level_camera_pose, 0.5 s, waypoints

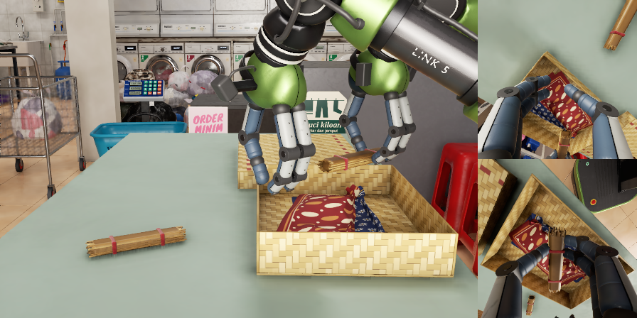R 200 185 756, 0 100 1, 68 0 -73, 17, tips 0 -19 145, 12 17 145, -12 14 146. L 39 180 608, 0 100 0, -57 0 82, 21, tips 0 19 145, 12 -18 147, -12 -19 147. Base. Camera 1088, 0 25 97, 100 1 0
R550546439500600501568500427017t500500500i500500500m500500500 L510545402500600500443500582021t500500500i500500500m500500500 B500500500

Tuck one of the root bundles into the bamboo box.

R550547440500600500568500427002t500513496i500490496m500485493 L510545403500600500443500582021i500501500m500501500 B495504502
